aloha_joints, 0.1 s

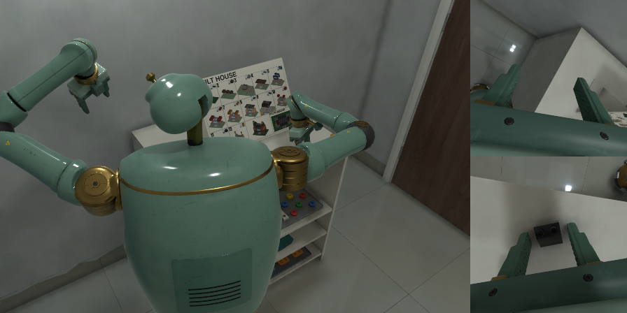R joints 98 68 -84 96 -143 125 120, 506 -454 21, -18 -18 -97, -69 73 0, 50. L joints 137 58 -75 116 147 -132 150, 508 268 318, 43 0 -90, 61 -74 29, 73. Torso joints 145. Base. Camera -614 73 926, 77 -17 -61, -21 -98 2
[2.387, 1.015, -1.310, 2.028, 2.560, -2.301, 2.617, 0.66, 1.702, 1.195, -1.465, 1.668, -2.489, 2.174, 2.092, 0.45, 0.145, 0.000, 0.000, 0.000]

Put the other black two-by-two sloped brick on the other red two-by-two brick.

[2.387, 1.015, -1.310, 2.029, 2.560, -2.301, 2.617, 0.66, 1.705, 1.192, -1.466, 1.664, -2.490, 2.177, 2.088, 0.00, 0.145, 0.000, 0.000, 0.000]
